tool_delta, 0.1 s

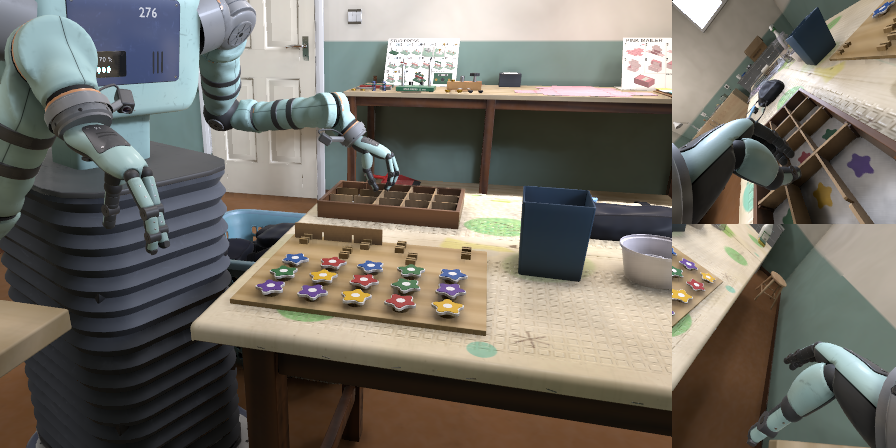R -219 193 545, 0 100 0, 77 0 -64, 81, tips 13 -10 103, 18 89 104, 3 89 105. L 100 309 1163, 13 99 -5, -96 14 24, 12, tips 13 -27 105, 18 -52 105, 4 -52 105. Base. Camera 364, 0 32 95, 100 0 0

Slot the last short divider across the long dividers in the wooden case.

R500500500500500500500 L507500496500500506501t500500500i500500500m500500500 B500500500
